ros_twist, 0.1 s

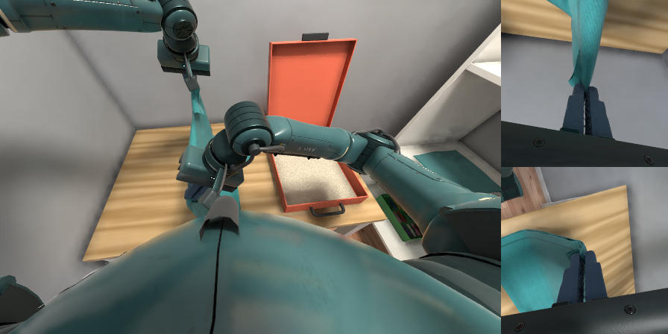R 292 95 205, 0 60 -80, 0 80 60, 5. L 614 97 292, 54 13 -83, 0 99 15, 4. Base. Camera 103 -9 534, 60 -8 -80, -13 -99 0

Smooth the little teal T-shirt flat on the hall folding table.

right_twist: {linear: {x: -0.005, y: 0.075, z: -0.070}, angular: {x: 0.07, y: -0.02, z: 0.00}}
right_gripper: {position: 0.006}
left_twist: {linear: {x: -0.002, y: 0.088, z: -0.069}, angular: {x: 0.19, y: 0.00, z: -0.05}}
left_gripper: {position: 0.006}
cmd_vel: {linear: {x: 0.000, y: 0.000}, angular: {z: 0.00}}
